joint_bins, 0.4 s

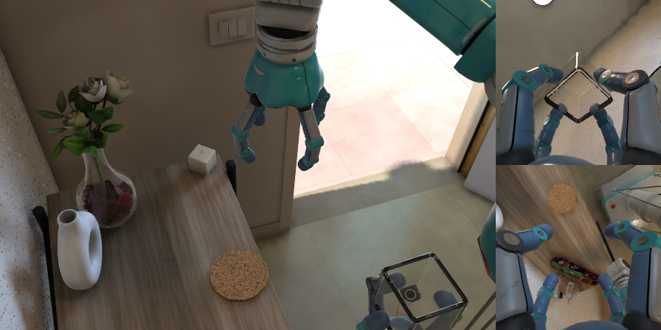R joints 96 84 -65 115 116 -101 -49, 371 -310 346, 0 1 -100, -27 96 1, 75, tips 0 -44 123, 44 0 123, 0 45 123, -44 0 123. L joints 40 -6 -55 76 28 82 22, 345 -60 354, 0 0 100, 0 -100 0, 47, tips 0 31 123, 31 0 123, 0 -30 123, -30 0 123. Torso joints 444. Camera 550 101 774, -22 -65 -73, -95 32 0

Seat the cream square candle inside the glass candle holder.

84 165 124 122 102 152 34 153 128 128 128 128 128 128 128 128 128 128 128 128 128 128 128 128 128 128 128 66 128 128 128 128 128 128 128 128 128 128 128 128 128
